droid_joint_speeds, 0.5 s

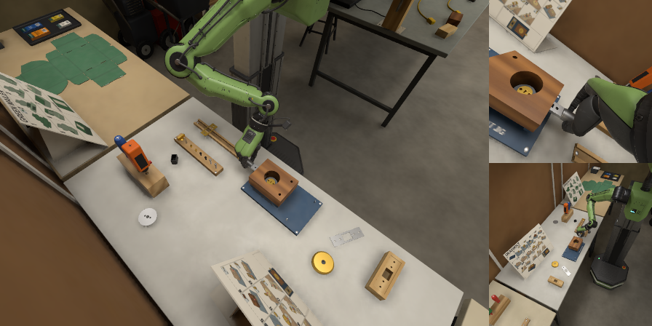R joints -43 48 128 -94 120, 204 -418 64, 2 -2 -100, 2 -100 2, 10, tips 15 29 124, 15 63 125, 7 45 63, -10 43 56. Torso joints 842. Base. Camera 513 -789 806, -36 41 -84, 74 67 1

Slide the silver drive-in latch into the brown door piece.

[0.18, -0.08, -0.06, -0.06, -0.16, 1.00, 0.000, 0.000, 0.000, 0.000, 0.000, 0.000, 0.000, 0.000, 0.000, 0.000, 0.000, 0.000, 0.000, 0.000, 0.000, 0.000]
